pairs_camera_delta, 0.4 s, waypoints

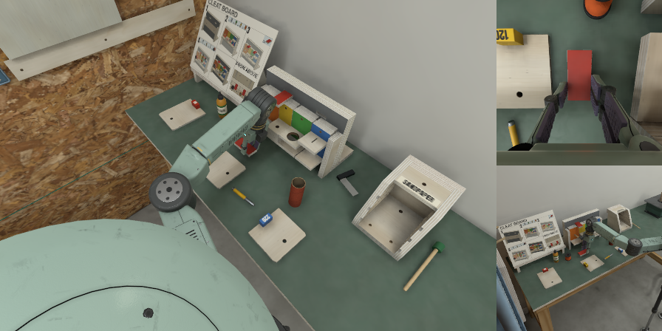R 4 -68 994, -14 46 88, 74 -54 40, 39. Base. Camera 784, -3 -61 -79

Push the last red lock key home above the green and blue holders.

position x=+22 y=-41 z=-104 rotation rx=-1.4 ry=+15.0 rz=+17.4 grip=-11 | base forward=+0 left=+0 turn_left=+0.0
